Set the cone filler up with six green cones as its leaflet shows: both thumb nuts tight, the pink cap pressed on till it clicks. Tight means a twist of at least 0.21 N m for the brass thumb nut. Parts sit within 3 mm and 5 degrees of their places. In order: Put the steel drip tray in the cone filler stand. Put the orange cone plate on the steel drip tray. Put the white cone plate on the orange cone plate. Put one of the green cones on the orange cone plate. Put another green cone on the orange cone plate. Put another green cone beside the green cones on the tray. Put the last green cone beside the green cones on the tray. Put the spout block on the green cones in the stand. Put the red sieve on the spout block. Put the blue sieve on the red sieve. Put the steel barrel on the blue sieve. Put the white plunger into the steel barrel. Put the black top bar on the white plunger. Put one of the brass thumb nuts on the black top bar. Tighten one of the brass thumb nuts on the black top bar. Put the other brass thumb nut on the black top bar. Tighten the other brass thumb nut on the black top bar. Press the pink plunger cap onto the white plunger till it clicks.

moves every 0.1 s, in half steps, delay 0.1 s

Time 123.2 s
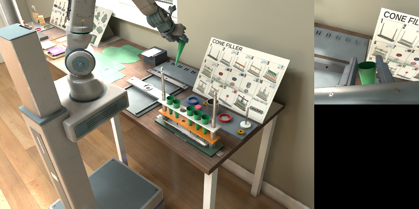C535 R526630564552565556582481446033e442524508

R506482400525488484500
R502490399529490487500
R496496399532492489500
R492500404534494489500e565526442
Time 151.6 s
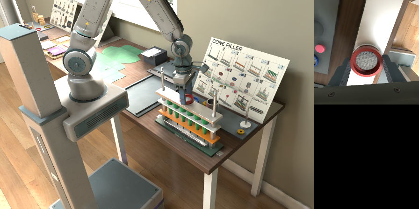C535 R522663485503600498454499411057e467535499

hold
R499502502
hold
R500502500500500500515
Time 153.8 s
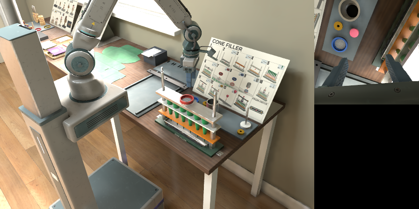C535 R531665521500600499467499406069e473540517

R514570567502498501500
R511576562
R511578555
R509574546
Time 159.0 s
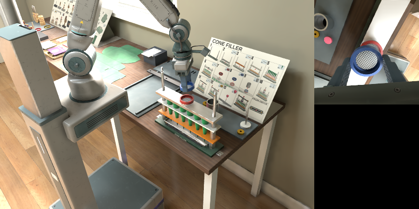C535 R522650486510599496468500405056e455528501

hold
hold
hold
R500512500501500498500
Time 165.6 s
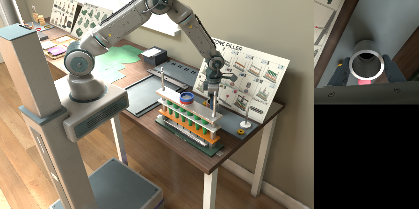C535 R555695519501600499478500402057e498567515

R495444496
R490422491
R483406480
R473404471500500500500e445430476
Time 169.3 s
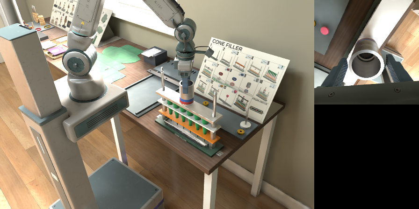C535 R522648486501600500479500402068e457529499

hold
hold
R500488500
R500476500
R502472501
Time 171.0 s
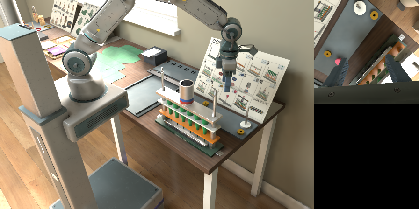C535 R567654489500600500489500401068e491556499

R584560504499498498500
R574562503
R560558503501500498500
R539546501
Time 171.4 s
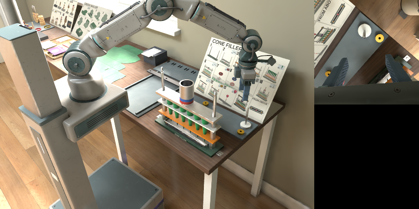C535 R584667490500600499491499400068e503576499

R519532499
R506514500
R500504500
hold
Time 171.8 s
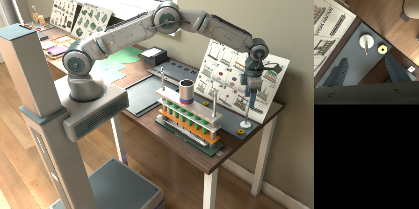C535 R588673490500600500491500400068e505581499

hold
R500508500500500500464
R500518500
R500532500
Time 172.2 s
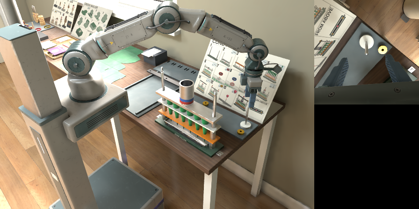C535 R588674490500600500491500400053e506581499

R500542500
R500548500
R500546500
R498534499
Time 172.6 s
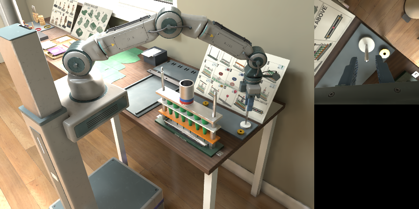C535 R588684490500600500491500400032e508587499

R500522500
R500510500
hold
hold
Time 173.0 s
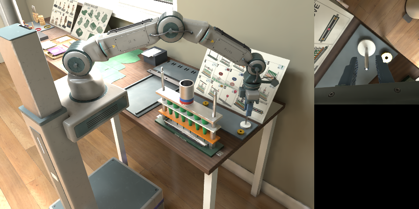C535 R588688490500600500490500400032e508589499

R500500500500500500468
hold
hold
hold
hold
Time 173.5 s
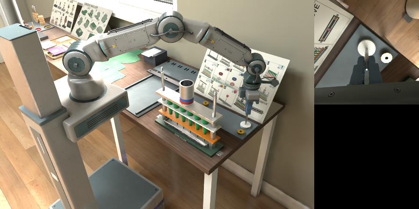C535 R588688490500600500490500400007e508589499

hold
R499486502
R498470501
R494444500
R486424498
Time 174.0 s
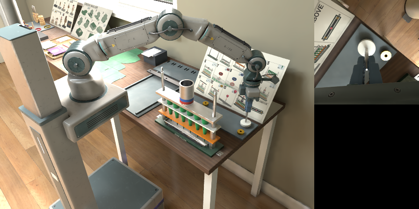C535 R587682491500600500490500400007e507584499

R476408497
R464404496
R454404495
R448406493
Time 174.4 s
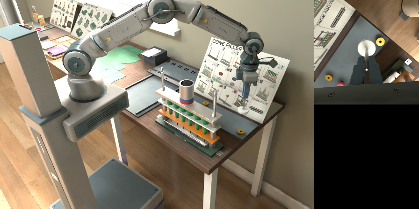C535 R580661490501600500490500400007e498566499

R442410493e442418493
R438414492
R435418494
R433422495
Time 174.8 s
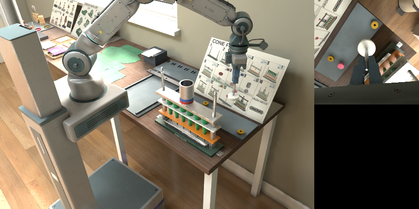C535 R567642488501600500490500400007e484549498

R429424494
R424426495
R419430493
R414434494
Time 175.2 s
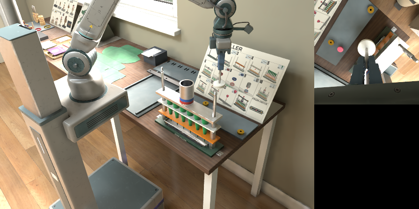C535 R550626487501600499491500400007e467535499

R410444493
R408454494
R411474497
R420494498
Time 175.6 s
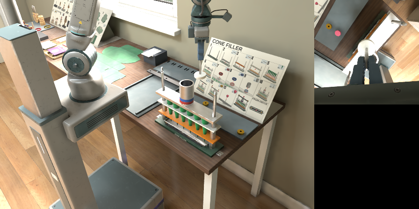C535 R531617486501600500491500400007e448526500

R444510498
R471516500
R489512501
hold
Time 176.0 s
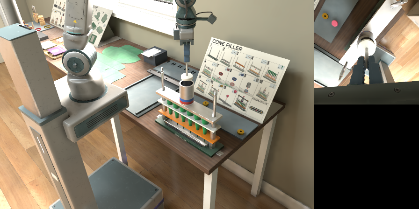C535 R522619486500600500491500400007e442524500

R500500500
hold
R500502500
R500510500
R500522500
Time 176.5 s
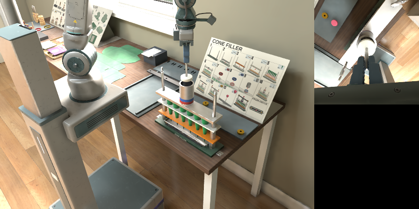C535 R522620486500600500491500400007e442524500

R500538500
R500548500
R500552500
R500550500
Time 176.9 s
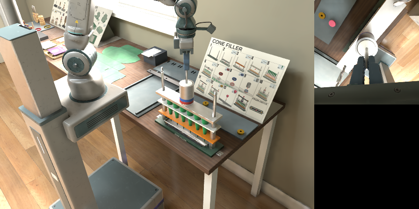C535 R522630486500600500490500400007e447525500

R500542500
R500532500
R500524500
R500516500
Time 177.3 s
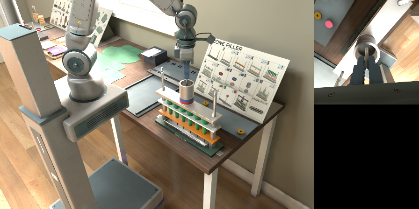C535 R522638486500600500490500400007e451527500

hold
hold
R499502502500500500530
hold
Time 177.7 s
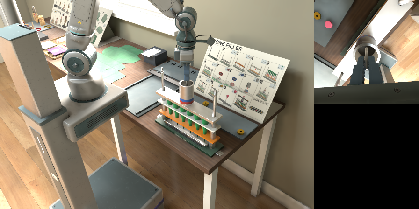C535 R522638486500600500490500400019e451527500

R500502500
hold
hold
hold
R500488500
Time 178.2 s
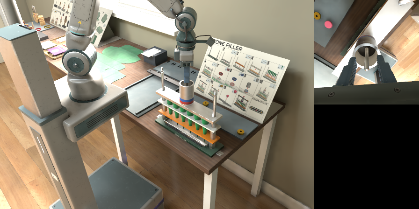C535 R522639486501600500490500400037e451527500

R500474500
R499458502
R498450506
R496454520500504500500
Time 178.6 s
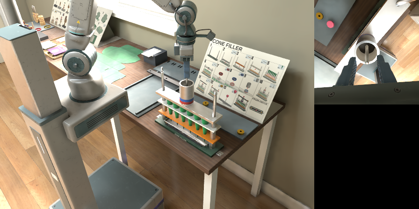C535 R522631486501600500490500400037e447525500

R494466534500510500500
R493482554500518500500
R490496572500524500500
R484510585500526500500
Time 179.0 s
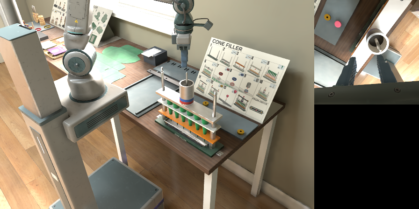C535 R521626497501600499478500402037e442524503

R482522593500524500500
R483532595500522500500
R485538596500520500500
R485542594502518501500
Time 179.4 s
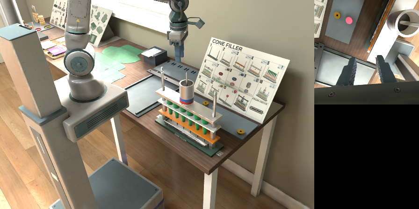C535 R517632518501600499462499408037e443524508

R482546591502516501500
R484548591500516500500
R484550591500516500500
R487552588502514501500e536518533
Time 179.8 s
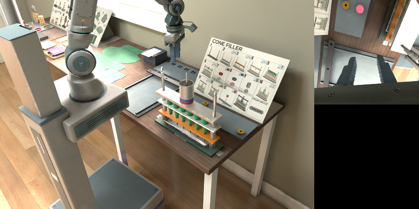C535 R513643538500600499450499413037e449527515

R488554586502514501500e539520536
R486554583500514500500
R486552585501514498500
R486554583501514498500
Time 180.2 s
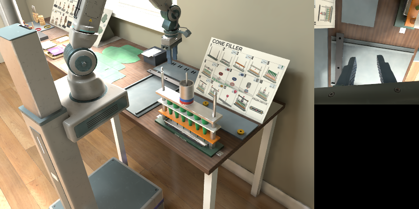C535 R510655556500600499441499419037e457532525

R485558581502512501500
R485562581502512501500
R485562581500514500500
R485562581501514498500
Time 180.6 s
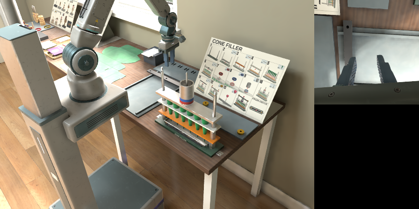C535 R507668574500600499433499426037e463541540

R485564579501514498500
R487566575502512501500
R486570569502510501500
R489570561501508498500
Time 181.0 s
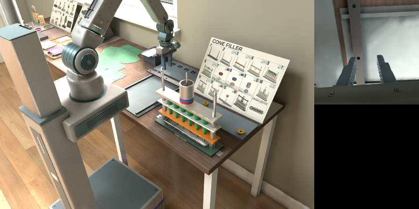C535 R503683591499600499426499432037e466553555

R491564552501504498500
R494548534
R497532516502502501500
R499514504
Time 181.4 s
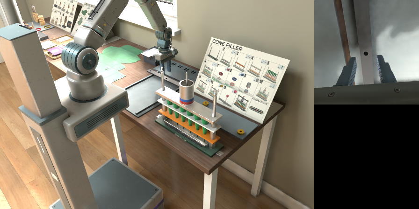C535 R502694598500600499425499434037e468562563

hold
R500500500
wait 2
R500506500
R500516500
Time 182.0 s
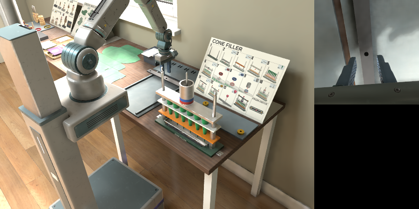C535 R502695599500600499425500434037e468563563

R502530501
R502538501
R501534498
R501524498
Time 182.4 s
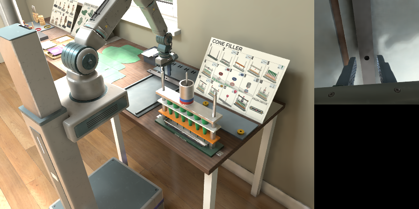C535 R502702599500600499425499434037e470568566

hold
R500502500
hold
hold
R500500500500500500463
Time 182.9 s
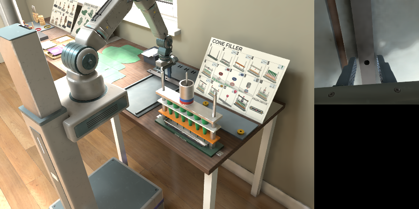C535 R502704599500600499425500434037e471569566

hold
hold
hold
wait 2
R500488500e500490492
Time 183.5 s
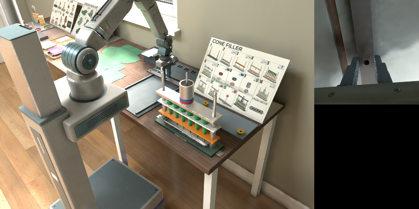C535 R502704599500600499425500434028e471569566

R500474500e495480488
R501460496e492472485
R501454488e490464478
R506444471e491454466
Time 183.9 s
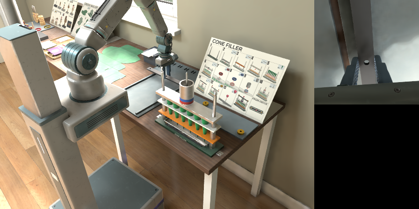C535 R502698598500600500425500434028e469563563

R512434451e493446452
R516430438e494442442
R519430428
R522432423
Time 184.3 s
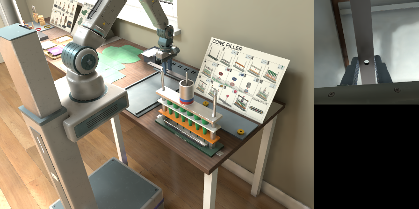C535 R505683587500600500425500434028e467550550

R523434421
R521438419
R519440418
R518440416
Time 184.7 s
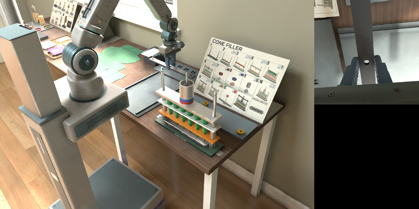C535 R510669569500600500425500434028e464540536

R516440415
R519440414
R521442414
R519444414
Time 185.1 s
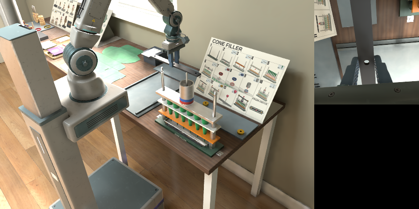C535 R514656551500600500425500434028e458532523

R517446413
R517446411
R519448412
R517448411
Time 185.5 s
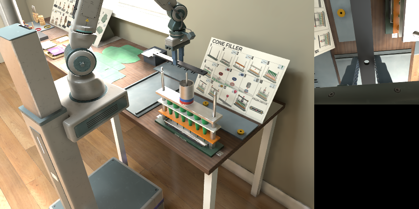C535 R518644531500600500425500434028e451528513

R513450410
R512452408
R515456406
R513460406
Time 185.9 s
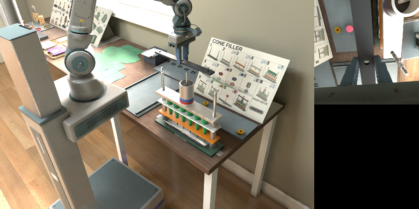C535 R521633511500600500425500434028e446525507

R511462405
R504472407
R499486418
R495502444
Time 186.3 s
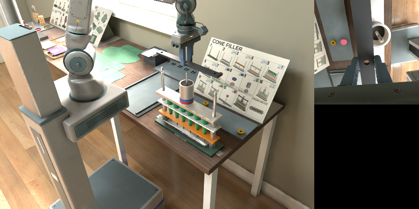C535 R523626491500600500425500434028e445525503

R494510469
R495508488
hold
hold
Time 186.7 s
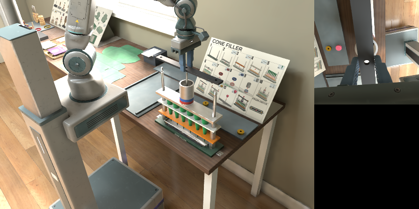C535 R521628485500600500425500434028e446525502

hold
R502510501
R502522501
R500532500
